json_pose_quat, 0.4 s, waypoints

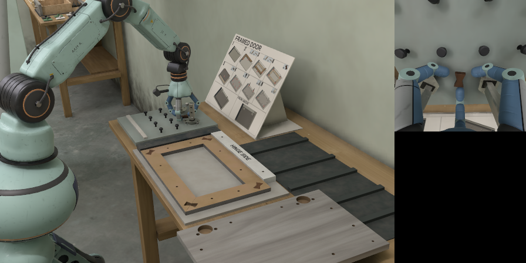R 507 233 3, 0 -1 -100, 53 85 0, 45, tips 0 -31 133, 26 15 133, -26 15 133. Base. Camera -71 -1340 699, 34 84 -41, 92 -40 -5
{"arm": {"position": [0.507, 0.233, 0.003], "rotation": [0.001, 0.278, 0.961, -0.002], "gripper": 0.045, "thumb": [0.000, -0.031, 0.133], "index": [0.026, 0.015, 0.133], "middle": [-0.026, 0.015, 0.133]}, "base": [0.000, 0.000, 0.000]}

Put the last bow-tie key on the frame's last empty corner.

{"arm": {"position": [0.507, 0.233, 0.000]}}
